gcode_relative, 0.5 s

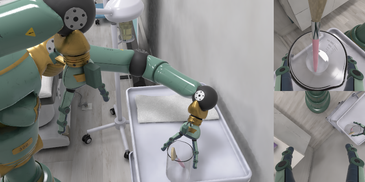R 358 11 1223, 0 0 -100, 0 100 0, 83, tips 0 -50 96, 0 49 97. L 409 258 921, 1 -64 -76, -100 -1 0, 83, tips 0 49 96, 0 -50 97. Camera 652 -213 1535, -51 62 -60, 78 63 -1

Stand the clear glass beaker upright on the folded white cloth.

T2 G91 G1 X0.0 Y0.0 Z0.0 A0.0 B0.0 C0.0 S50.5
T2 M100 (thumb) 0.0 -14.0 0.1
T2 M100 (index) 0.0 8.4 0.5
